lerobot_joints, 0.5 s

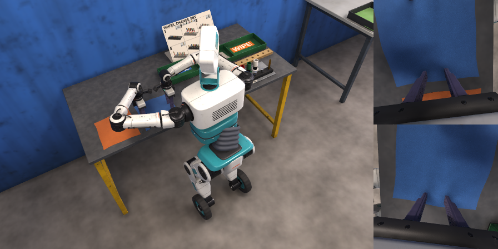R joints 100 -8 -100 81 -78 81 3, 389 113 834, 0 0 -100, 99 -11 0, 50. L joints 102 66 -104 113 -86 86 130, 412 313 834, 0 0 -100, -99 11 0, 50. Torso joints 262. Base. Camera -932 692 2264, 58 -30 -76, -54 -84 -8
{"right_j1.pos": 100.2, "right_j2.pos": -7.5, "right_j3.pos": -100.0, "right_j4.pos": 80.7, "right_j5.pos": -78.0, "right_j6.pos": 80.9, "right_j7.pos": 2.6, "right_grip.pos": 39, "left_j1.pos": 102.3, "left_j2.pos": 66.1, "left_j3.pos": -103.6, "left_j4.pos": 113.2, "left_j5.pos": -86.2, "left_j6.pos": 85.8, "left_j7.pos": 130.0, "left_grip.pos": 39, "t1.pos": 262.2, "forward.pos": 0.0, "left.pos": 0.0, "turn_left.pos": 0.0}

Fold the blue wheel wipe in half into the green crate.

{"right_j1.pos": 99.8, "right_j2.pos": -7.6, "right_j3.pos": -100.4, "right_j4.pos": 80.7, "right_j5.pos": -78.4, "right_j6.pos": 80.4, "right_j7.pos": 2.6, "right_grip.pos": 35, "left_j1.pos": 101.7, "left_j2.pos": 66.0, "left_j3.pos": -103.9, "left_j4.pos": 113.2, "left_j5.pos": -86.8, "left_j6.pos": 85.2, "left_j7.pos": 130.1, "left_grip.pos": 35, "t1.pos": 261.6, "forward.pos": 0.2, "left.pos": 0.0, "turn_left.pos": 0.0}
